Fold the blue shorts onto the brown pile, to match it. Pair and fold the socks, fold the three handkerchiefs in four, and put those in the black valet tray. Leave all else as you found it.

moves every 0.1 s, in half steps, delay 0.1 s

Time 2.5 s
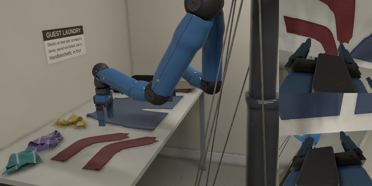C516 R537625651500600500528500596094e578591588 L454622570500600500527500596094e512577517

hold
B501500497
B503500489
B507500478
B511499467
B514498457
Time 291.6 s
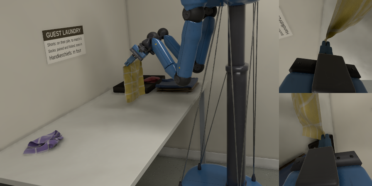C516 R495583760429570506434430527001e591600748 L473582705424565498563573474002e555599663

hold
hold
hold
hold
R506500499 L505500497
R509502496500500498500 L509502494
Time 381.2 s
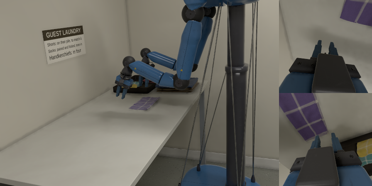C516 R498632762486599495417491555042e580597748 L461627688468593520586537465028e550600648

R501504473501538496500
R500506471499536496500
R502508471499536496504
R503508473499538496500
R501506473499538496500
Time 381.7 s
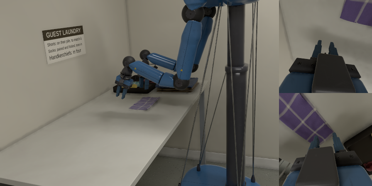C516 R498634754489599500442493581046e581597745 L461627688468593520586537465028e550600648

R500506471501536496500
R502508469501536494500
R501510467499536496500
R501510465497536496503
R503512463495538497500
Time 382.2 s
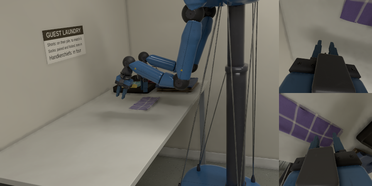C516 R498636747494600503470495595046e579597742 L461627688468593520586537465028e550600648

R502512459496538499504
R502516459497536496500
R500520461497536496500
R499522467498538498500
R499524474498536498500
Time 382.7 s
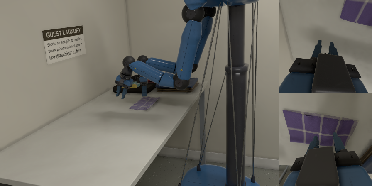C516 R499641735498600502509498600050e578597739 L461627688468593520586537465028e550600648

R501530484498534498504
R500534492498530498500
R502536498498522498497
R500534500498512500500
R500522502500506500500
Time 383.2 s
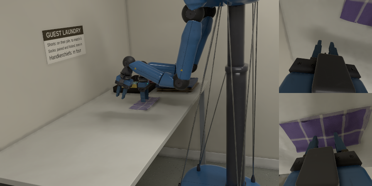C516 R499650732500600501536499593054e578597739 L461627688468593520586537465028e550600648

R500506500500502500507
R500498500
hold
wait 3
R500500500
R500502500
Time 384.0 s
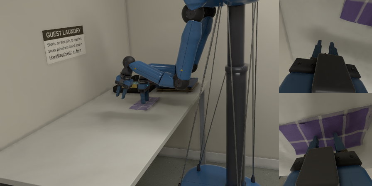C516 R499652732500600500537500593051e578597739 L461627688468593520586537465028e550600648

R500502500
R500502500
R500502500
R500504500
R500504500500500500493
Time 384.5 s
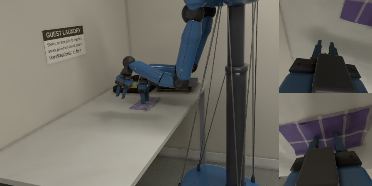C516 R499653732500600500537500593051e578597739 L461627688468593520586537465028e550600648

hold
R502500500500500500491
R502502500
R500504500
hold
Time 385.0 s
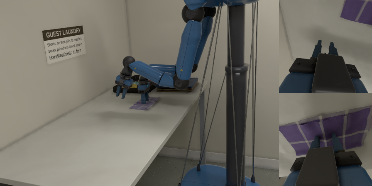C516 R499653732500600500537500593042e578597739 L461627688468593520586537465028e550600648

R500504500500500500493
hold
hold
hold
R502504500500500500493
hold
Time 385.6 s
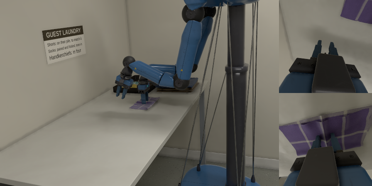C516 R499653732500600500537500593030e578597739 L461627688468593520586537465028e550600648

hold
hold
R500504500500500500492
hold
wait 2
R502504502500500500492
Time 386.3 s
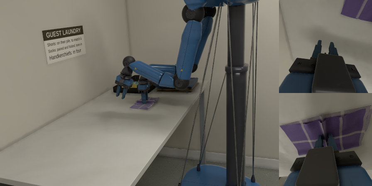C516 R498653732500600500537500593021e578597739 L461627688468593520586537465028e550600648

hold
hold
hold
R502504500502500500494
hold
R500506500500500498500
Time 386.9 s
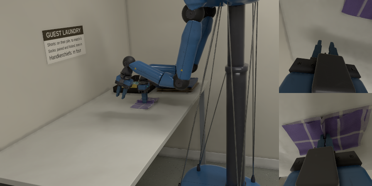C516 R499653732499600501537500593006e578597739 L461627688468593520586537465028e550600648

hold
R500506502500500500495
hold
R502504500
hold
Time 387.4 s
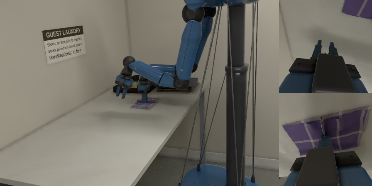C516 R499653732500600500537500593002e578597739 L461627688468593520586537465028e550600648

R500506500
hold
hold
hold
R500488500
R502472500
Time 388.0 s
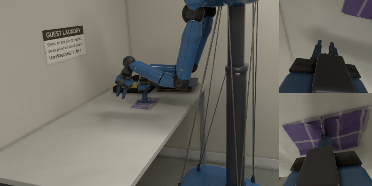C516 R499653732500600500537500593002e578597739 L461627688468593520586537465028e550600648

R502452500
R502436500
R500424500503500505500
R499420504508500511500
R496420511514502518500
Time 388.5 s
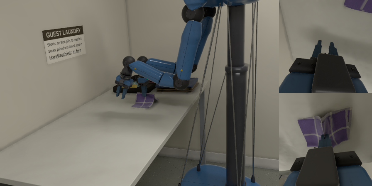C516 R499639732498600501537500593002e578597738 L461627688468593520586537465028e550600648

R491422516517502521500
R491434524518502519500
R491448535517502515500
R490458549518504509500
R491462565517504505500
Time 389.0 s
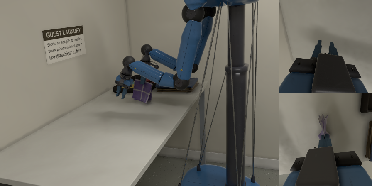C516 R497619737481597516539493592002e579597738 L461627688468593520586537465028e550600648

R493464577517504503500
R495468587517504503500
R499474592517504505500
R501480592517504505500
R502488587516504501500
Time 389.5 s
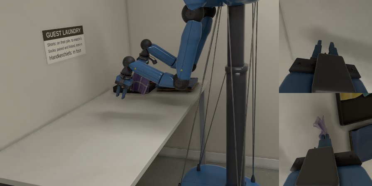C516 R495610759478592531543480588002e577596741 L461627688468593520586537465028e550600648

R501492584516504497500
R503496583515506493500
R502498581514506491500
R504498581512506489500
R507496582512506487500
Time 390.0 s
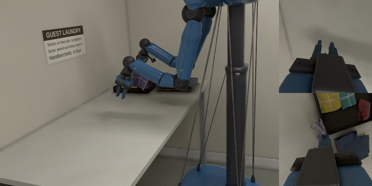C516 R495608783483588545546467582002e574595746 L461627688468593520586537465028e550600648

R507496582514504487500
R509498582514504487500
R511498582514506489500
R513498581514506489500
R515498581512504487500
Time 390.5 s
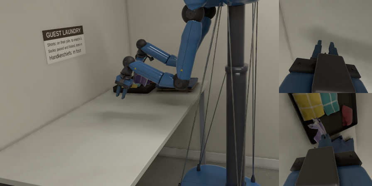C516 R497608806496583556545452575002e569592753 L461627688468593520586537465028e550600648

R519498580512504487500
R521500579512504487500
R520500578510502488500
R522502577507502486500
R524504577507502486500
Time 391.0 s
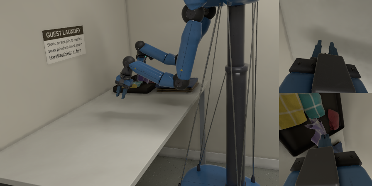C516 R502608829508577564541439568002e566589760 L461627688468593520586537465028e550600648

R524506577509502486500
R524504577509502486500
R525504572507500486500
R524504565506500489500
R520506549504502491500
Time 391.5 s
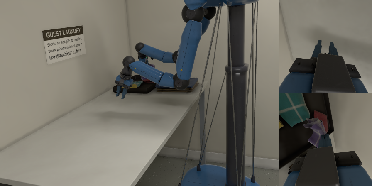C516 R509610850520570569533429562002e564585769 L461627688468593520586537465028e550600648

R513502534505502495500
R507500515504500497500
R503500504
hold
hold
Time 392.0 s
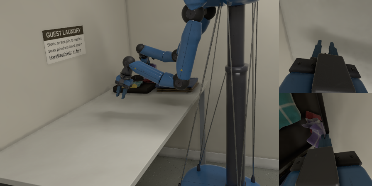C516 R512611858524567571530426560002e563584772 L461627688468593520586537465028e550600648

hold
hold
hold
hold
hold
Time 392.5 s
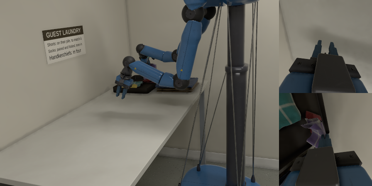C516 R512611858524567571530426560002e563584772 L461627688468593520586537465028e550600648

hold
hold
hold
hold
hold
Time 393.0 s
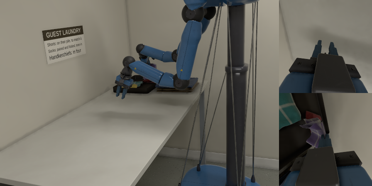C516 R512611858524567571530426560002e563584772 L461627688468593520586537465028e550600648

hold
hold
hold
hold
hold
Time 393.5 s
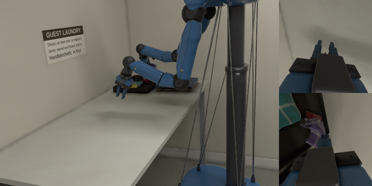C516 R512611858524567571530426560002e563584772 L461627688468593520586537465028e550600648

hold
hold
hold
hold
hold
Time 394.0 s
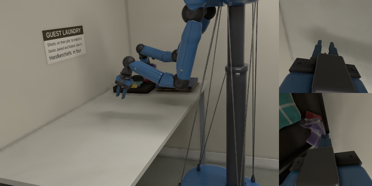C516 R512611858524567571530426560002e563584772 L461627688468593520586537465028e550600648

hold
R504502507
R508506517502500498500
R508514521503500495500
R508522521503500493500
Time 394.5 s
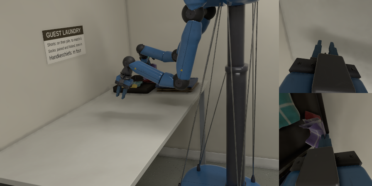C516 R512611860524566571529425560002e563583773 L461627688468593520586537465028e550600648

R506532511502500491500
R502538500502500491500
R495534487
R491524477500500498500
R487520468
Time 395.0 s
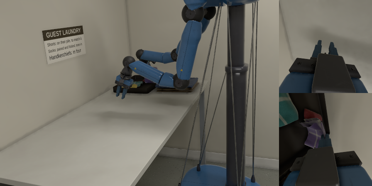C516 R513620862529563572524422558002e562582774 L461627688468593520586537465028e550600648

R486516460
R486516460
R484518464
R485522466498500500500
R487524466
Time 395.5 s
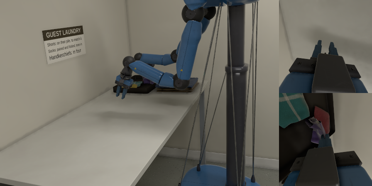C516 R509625852529563572524422558002e561584769 L461627688468593520586537465028e550600648

R487524468496500501500
R487526468
R490526469496500501500
R488526470
R488528472496500501500
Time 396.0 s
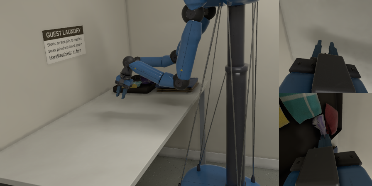C516 R506632843528565570525424560002e560584766 L461627688468593520586537465028e550600648

R488530474496500503500
R488532474496500503500
R490532473495498503500
R491530477495498503500
R492528479494500501500
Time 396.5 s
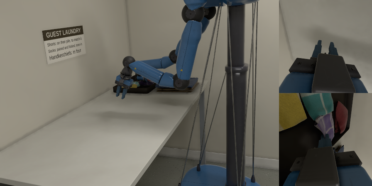C516 R502641835527568568526427563002e558583764 L461627688468593520586537465028e550600648

R493522485
R496516491496500503500
hold
R502502500500500500500
hold
